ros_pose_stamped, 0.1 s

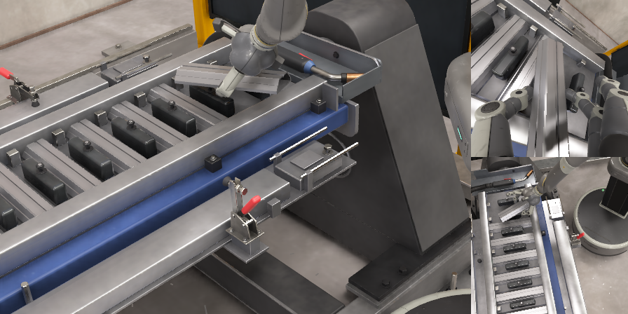R 558 -444 110, 45 -50 -74, -39 -86 34, 58, tips 0 -42 176, 30 95 176, 0 39 178, -30 96 176. Camera 404 1099 943, 8 -82 -56, -100 -6 -6
pose: {position: {x: 0.5582, y: -0.4442, z: 0.1102}, orientation: {x: 0.922, y: -0.141, z: 0.279, w: 0.227}}
gripper: {position: 0.0575}
thumb: {thumb_x: 0.0000, thumb_y: -0.0421, thumb_z: 0.1756}
index: {index_x: 0.0303, index_y: 0.0946, index_z: 0.1761}
middle: {middle_x: 0.0000, middle_y: 0.0387, middle_z: 0.1778}
ring: {ring_x: -0.0303, ring_y: 0.0956, ring_z: 0.1756}

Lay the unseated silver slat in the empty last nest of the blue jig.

pose: {position: {x: 0.5362, y: -0.4540, z: 0.1111}, orientation: {x: 0.909, y: -0.214, z: 0.252, w: 0.254}}
gripper: {position: 0.0426}
thumb: {thumb_x: 0.0000, thumb_y: -0.0184, thumb_z: 0.1698}
index: {index_x: 0.0303, index_y: 0.0949, index_z: 0.1763}
middle: {middle_x: 0.0000, middle_y: 0.0023, middle_z: 0.1665}
ring: {ring_x: -0.0303, ring_y: 0.0953, ring_z: 0.1758}
